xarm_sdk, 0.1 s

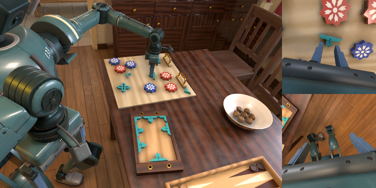R 310 -201 290, 0 0 -100, -18 -98 0, 110. L 380 517 51, 0 0 -100, 19 -98 0, 31. Base. Camera 495 -372 701, -13 72 -68, 97 25 8
right.set_servo_cartesian([310.0, -201.4, 289.8, -179.9, -0.1, -10.4])
right.set_gripper_position(850)
left.set_servo_cartesian([380.3, 517.3, 51.5, 179.9, 0.1, 11.2])
left.set_gripper_position(237)
base.move(0.0, 0.0, 0.0)

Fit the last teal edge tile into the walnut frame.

right.set_servo_cartesian([310.2, -201.4, 289.8, -179.9, -0.1, -10.4])
left.set_servo_cartesian([380.3, 517.3, 33.5, 179.9, 0.1, 11.2])
base.move(-0.1, 0.0, 0.0)
